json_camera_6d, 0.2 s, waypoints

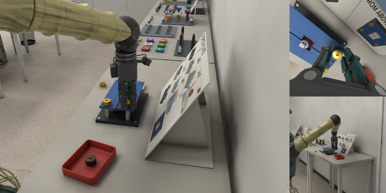R -57 12 875, 0 86 51, 21 49 -84, 33. Base. Camera 1358, 1 -87 -50
{"arm": {"position": [-0.057, 0.012, 0.875], "rotation": [0.978, -0.105, 0.183, 0.211, 0.495, -0.843], "gripper": 0.033}, "base": [0.000, 0.000, 0.000]}

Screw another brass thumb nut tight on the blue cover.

{"arm": {"position": [-0.057, 0.011, 0.876], "rotation": [0.806, -0.298, 0.511, 0.592, 0.408, -0.695], "gripper": 0.033}, "base": [0.000, 0.000, 0.000]}
